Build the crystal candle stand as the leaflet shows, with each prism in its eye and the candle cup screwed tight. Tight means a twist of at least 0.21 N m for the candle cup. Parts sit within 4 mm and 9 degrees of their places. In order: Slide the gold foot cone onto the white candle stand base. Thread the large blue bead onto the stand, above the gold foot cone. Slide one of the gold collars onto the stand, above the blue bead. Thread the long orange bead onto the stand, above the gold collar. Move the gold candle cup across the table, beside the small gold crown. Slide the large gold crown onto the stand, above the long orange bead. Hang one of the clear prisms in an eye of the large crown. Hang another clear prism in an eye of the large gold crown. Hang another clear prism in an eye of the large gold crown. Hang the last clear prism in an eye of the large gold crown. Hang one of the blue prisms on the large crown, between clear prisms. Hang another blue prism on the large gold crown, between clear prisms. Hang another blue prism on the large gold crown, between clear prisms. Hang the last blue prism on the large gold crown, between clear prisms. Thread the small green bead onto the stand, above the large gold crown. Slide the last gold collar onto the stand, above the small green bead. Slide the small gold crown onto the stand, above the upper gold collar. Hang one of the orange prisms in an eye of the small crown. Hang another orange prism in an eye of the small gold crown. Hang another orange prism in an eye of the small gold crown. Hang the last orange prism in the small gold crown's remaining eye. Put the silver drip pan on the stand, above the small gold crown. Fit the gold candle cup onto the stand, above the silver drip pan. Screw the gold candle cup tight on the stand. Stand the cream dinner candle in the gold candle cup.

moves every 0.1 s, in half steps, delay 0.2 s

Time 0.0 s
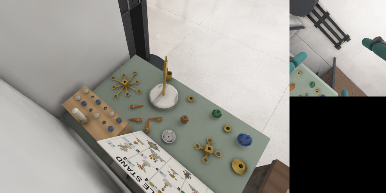C559 R609587416500600500567500574128e562498448

hold
B503500500
B510500500
B521500500
B531500500
B541500500
B549500500
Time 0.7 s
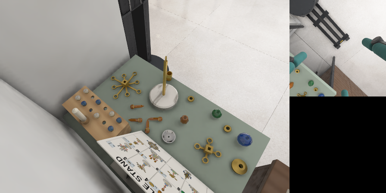C559 R614587411500600500567500574128e567497442

B556501499
B561501499
B565500500
B567500500
B568500500
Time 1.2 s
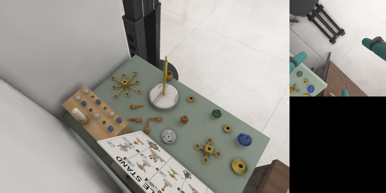C559 R637587391500600500567500574128e590498422

B567500500
B565501500
B560501499
B554500499
B547500500
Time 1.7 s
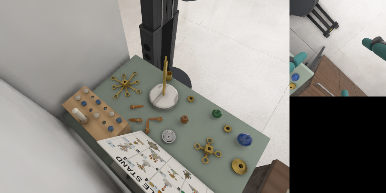C559 R664588366500600500567500574128e616498398

B540500500
B530500500
B520501500
B510500500
B502499497
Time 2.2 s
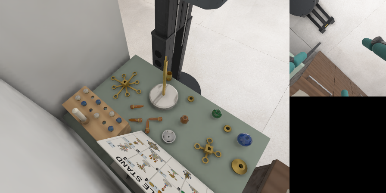C559 R679588353500600500567500574128e631498385

B499500490
B499501480
B500500470
B501500461
B501500454
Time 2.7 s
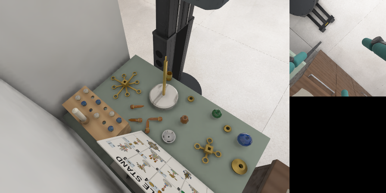C559 R673587347500600500571500570128e628498380

B501500446
B500500439
B500500432
B500500427
B500500423
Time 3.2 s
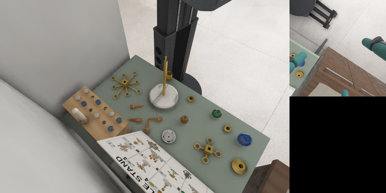C559 R651587323500600500584500554128e613498366

B500500421
B500500419
B500500418
B500500418
B500500420
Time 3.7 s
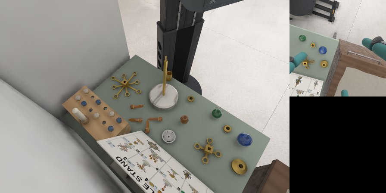C559 R611587299500600500596500526128e588498351

B500500423
B500500426
B500500430
B500500437
B500500444
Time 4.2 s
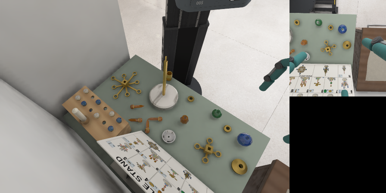C559 R568587288500600500600500498128e560498344

B500500451
B500500459
B500500468
B500500477
B500500486
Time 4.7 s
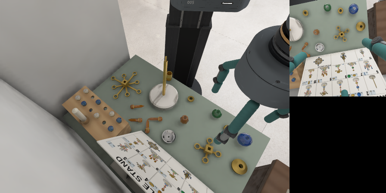C559 R540587287500600500598500481128e543498344

hold
hold
B500500500
E512503
E538508
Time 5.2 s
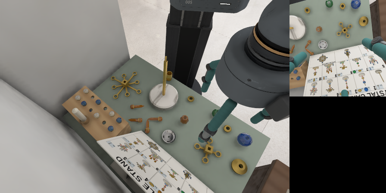C559 R537587288500600500598500478128e540498344

E572515
E602521
E616524
E610523
E586518
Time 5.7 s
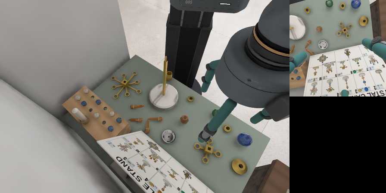C559 R537587288500600500598500478128e540498344

E552511
hold
hold
hold
hold
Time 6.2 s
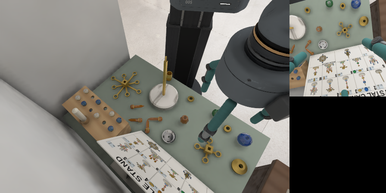C559 R537587288500600500598500478128e540498344

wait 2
R506508499500498500472
R514520496500496500500
R528536493500490500500
R539552491500486500500
R548566488500482500500
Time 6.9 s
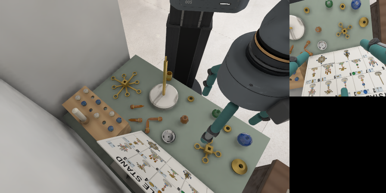C559 R539592287500600500598500482113e542499343

R555572486500480500500
R556574485499480498500
R555572486497480499500
R549566489497482499500
R543556491497484499500
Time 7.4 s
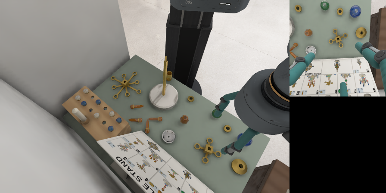C559 R553611284500600501600500499100e550507334

R530540492500488500500
R519526493500494500500
R508512498
hold
R500498500
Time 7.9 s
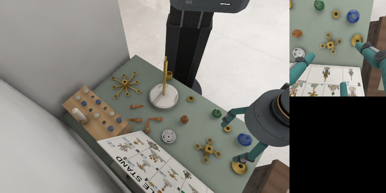C559 R561621282500600501600500508100e555513330

hold
R500502500500498500470
R503508498
R510516497500496500500
R521530492500494500500
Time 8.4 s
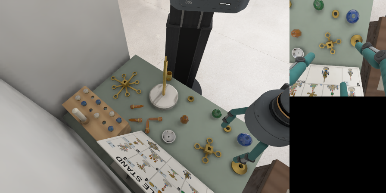C559 R561621282500600500600500509095e555514330

R531546489500490500500
R539560487500488500500
R544568484497486499500
R545570483497484499500
R545568483499484498500
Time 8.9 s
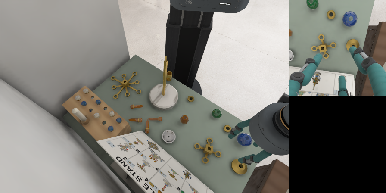C559 R569634279500600501598500518070e561524324

R541562483499486498500
R533552485497488499500
R524536490497492499500
R515520494498496501500
R507508496
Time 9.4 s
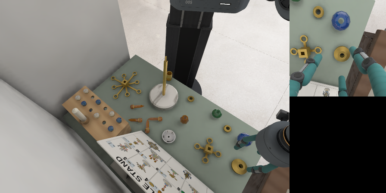C559 R579649275500600501595500530070e568540320

hold
hold
hold
R499508498
R499520494
R497536488
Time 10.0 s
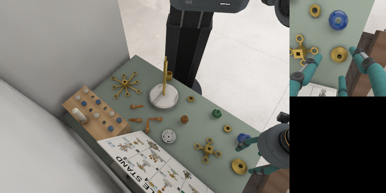C559 R580650275500600500595500530070e569542320

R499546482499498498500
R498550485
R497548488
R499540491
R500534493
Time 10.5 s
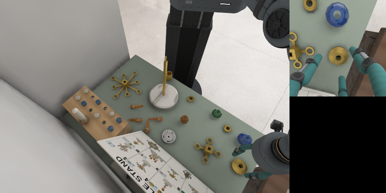C559 R580661272500600501595499531070e568556319

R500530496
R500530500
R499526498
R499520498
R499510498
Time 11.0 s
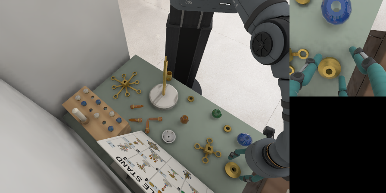C559 R580670271501600500595499531070e568566320

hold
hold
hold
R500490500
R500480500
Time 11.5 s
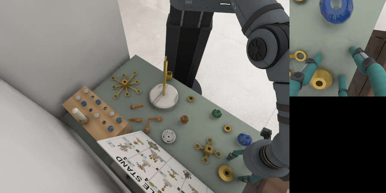C559 R579672270501600500595500531070e568568320

R499470498
R500468500500500500518
R497466499
R492468498500496500500
R483474494500494500500
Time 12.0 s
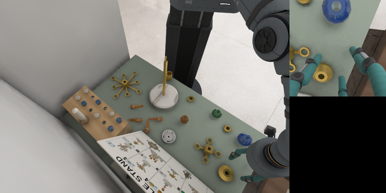C559 R579665270501600499595500531075e568559319

R473484490503490501500
R468492489503488501500
R465498488500488500500
R467500487500488500500
R467500487500490500500
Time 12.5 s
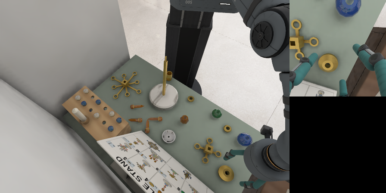C559 R572661268500600500592500540088e563557318

R472500488500490500500
R476502491500492500500
hold
R495500499
hold
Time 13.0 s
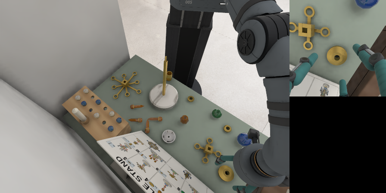C559 R566661265501600500588499547088e559561318

hold
R502504499
R502510499
R502512499
R500514500
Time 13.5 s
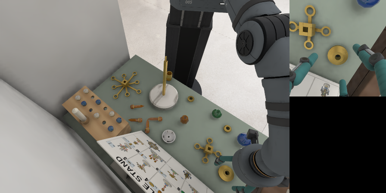C559 R566662265501600500589500547088e559563318

R500514500
R500514500
R501512497
R499514498
R499514498
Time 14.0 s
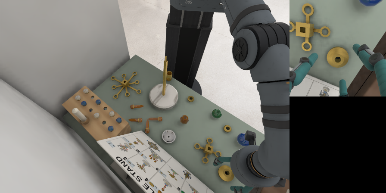C559 R566665265501600500588499547088e559568319

R500514500e503536510
R500514500e503532510
R501514502498500501500e502522508
Re502510503
hold
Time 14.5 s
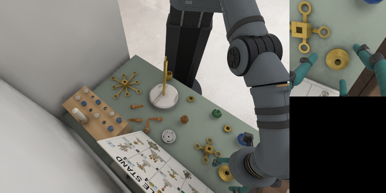C559 R566669265500600500589500547088e559576321

hold
hold
R500502500
R500508500e499508498
R500516500e499518498
R500520500e499520498
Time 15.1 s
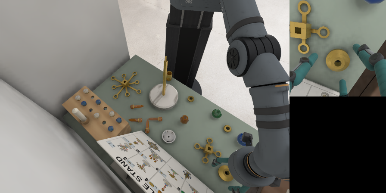C559 R566670265500600499588500547088e560577321

Re502512499
hold
R500500500
hold
hold
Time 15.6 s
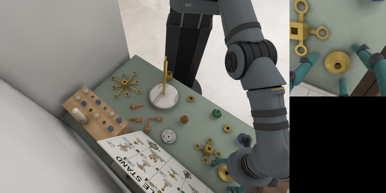C559 R566672265500600499588500547088e560580321

R500498500500500500461e501490495
R500496500e503484494
Re502488496
hold
hold
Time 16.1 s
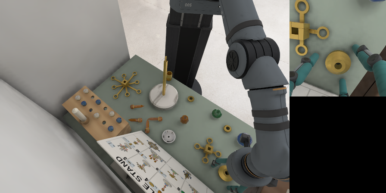C559 R566672265500600499588500547076e560578320

hold
hold
hold
hold
R500490500e505476492
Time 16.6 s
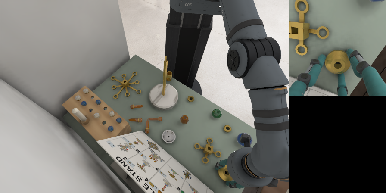C559 R566672265500600499588500547055e560578320

R499480503e509450488
R499470503e510442489
R500464504e509446492
R499462505e506450494
R499460505e504452495
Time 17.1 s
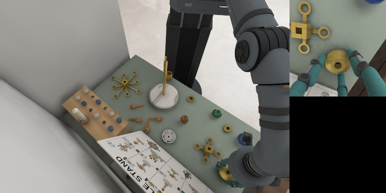C559 R566667265500600499588500547054e562567319

R498458508503500501500
R495454515
R490448522502504499500
R484442532500506500500
R475440545501508502500
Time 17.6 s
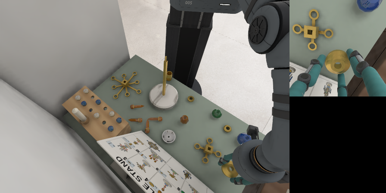C559 R564655268501600500589500546054e562550319

R471440554503510501500
R467440559503512501500
R467442559503512501500e484430540
R467442559503512501500
R467442561504512500500
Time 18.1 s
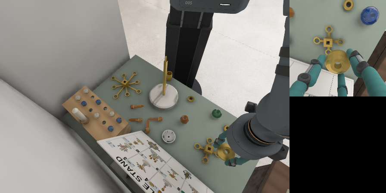C559 R557639282500600498593500537054e560527327

R466438560504512500500
R466442560503512501500
R467442559503512501500
R467440559503512501500
R469440558503512501500
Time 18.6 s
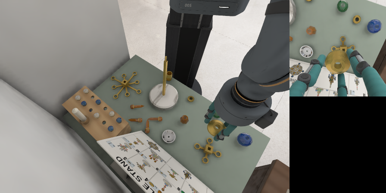C559 R548624298500600499596500527054e556509341

R469442558503512501500
R468442556503512501500
R466442557503512501500
R466442557503512501500
R466442557502512499500
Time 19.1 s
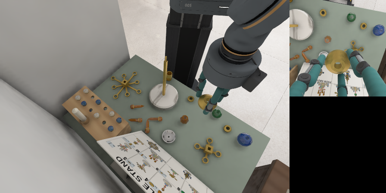C559 R540608313500600499599500516054e554496357

R466444557502512499500
R466444557503512501500
R469446553504510500500
R473452548504510500500
R478464534503508501500
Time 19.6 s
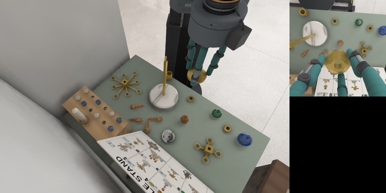C559 R531593329500600499600500506054e554488374

R486478520
R493490509502502499500
hold
hold
hold
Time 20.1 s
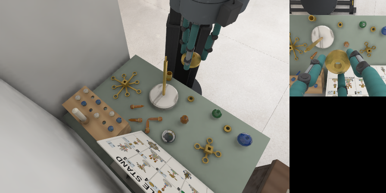C559 R528588334500600500600500502054e554487379

R494498506
R485500514
R471504526
R463506536
R460506542
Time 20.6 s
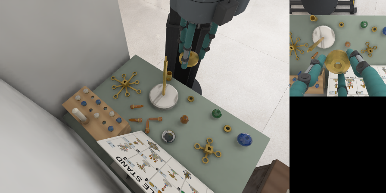C559 R525588337500600500600500502054e553486380

R457506541
R460506542
R462506538501500502500
R472502531
R482500520
